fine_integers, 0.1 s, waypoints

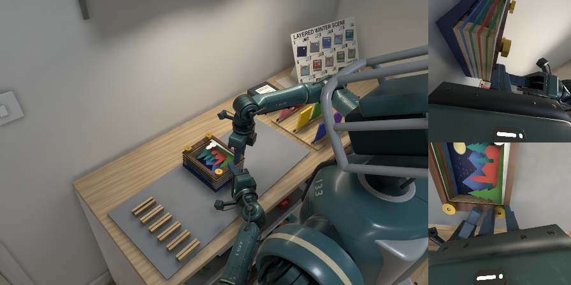R 452 -125 900, 0 0 -100, 26 -97 0, 22. L 444 -74 895, 85 -52 -5, 4 -3 100, 0. Base. Camera 10 515 1694, 48 -55 -69, -73 -68 3
45155,-12486,90004,-31138,-4128,-47,2238,44401,-7436,89454,14662,8245,7832,0,0,0,0

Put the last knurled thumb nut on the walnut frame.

45292,-12516,89901,-31064,4733,-46,0,44415,-7354,88705,14843,8350,7789,50,69,12,3
